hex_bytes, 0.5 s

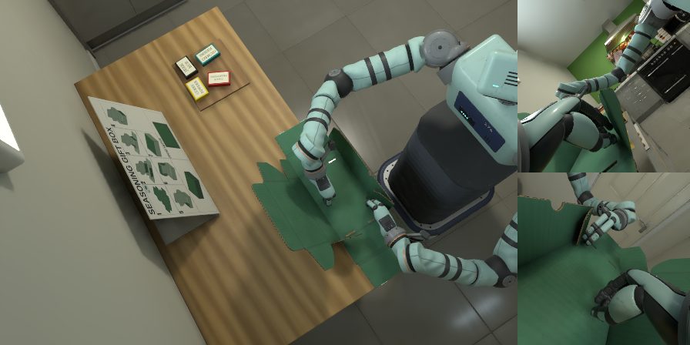R 96 1295 373, 1 100 0, 43 0 -90, 5, tips 13 30 104, 18 47 105, 3 48 105. L 231 1286 333, -26 79 55, 46 61 -65, 5, tips 13 -30 105, 18 -48 106, 4 -48 105. Base. Camera 2190, -8 94 33, 100 9 0

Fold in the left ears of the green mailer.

800800800800800800FFF8008008008008008008008008007758C873E7F876480AEE18008008007FF7FE7F3800800800800800800
